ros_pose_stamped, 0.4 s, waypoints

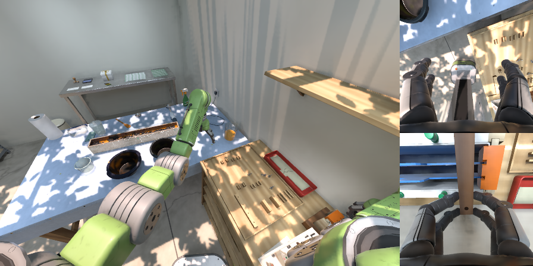R 243 -718 149, 0 0 -100, 93 36 0, 20, tips 18 -18 146, 18 18 146, -18 18 146, -18 -18 146. L 636 -38 293, 0 0 -100, 0 -100 0, 126, tips 18 74 147, 18 -74 147, -18 -74 147, -18 74 147. Base. Camera 117 -9 833, 73 -4 -69, -6 -100 0
right_pose: {position: {x: 0.2428, y: -0.7183, z: 0.1490}, orientation: {x: -0.567, y: -0.823, z: -0.001, w: 0.001}}
right_gripper: {position: 0.0199}
right_thumb: {thumb_x: 0.0184, thumb_y: -0.0179, thumb_z: 0.1460}
right_index: {index_x: 0.0184, index_y: 0.0179, index_z: 0.1463}
right_middle: {middle_x: -0.0184, middle_y: 0.0180, middle_z: 0.1456}
right_ring: {ring_x: -0.0184, ring_y: -0.0180, ring_z: 0.1460}
left_pose: {position: {x: 0.6356, y: -0.0380, z: 0.2930}, orientation: {x: -1.000, y: 0.000, z: 0.001, w: 0.001}}
left_gripper: {position: 0.1261}
left_thumb: {thumb_x: 0.0184, thumb_y: 0.0740, thumb_z: 0.1466}
left_index: {index_x: 0.0184, index_y: -0.0741, index_z: 0.1465}
left_middle: {middle_x: -0.0184, middle_y: -0.0741, middle_z: 0.1465}
left_ring: {ring_x: -0.0184, ring_y: 0.0741, ring_z: 0.1465}
base: {forward: 0.0000, left: 0.0000, turn_left: 0.000}

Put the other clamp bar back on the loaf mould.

right_pose: {position: {x: 0.2435, y: -0.7182, z: 0.1403}, orientation: {x: -0.567, y: -0.824, z: 0.000, w: 0.001}}
right_gripper: {position: 0.0050}
right_thumb: {thumb_x: 0.0184, thumb_y: -0.0010, thumb_z: 0.1385}
right_index: {index_x: 0.0184, index_y: -0.0082, index_z: 0.1341}
right_middle: {middle_x: -0.0184, middle_y: -0.0061, middle_z: 0.1346}
right_ring: {ring_x: -0.0184, ring_y: 0.0070, ring_z: 0.1346}
left_pose: {position: {x: 0.6355, y: -0.0379, z: 0.2930}, orientation: {x: -1.000, y: 0.000, z: 0.000, w: 0.000}}
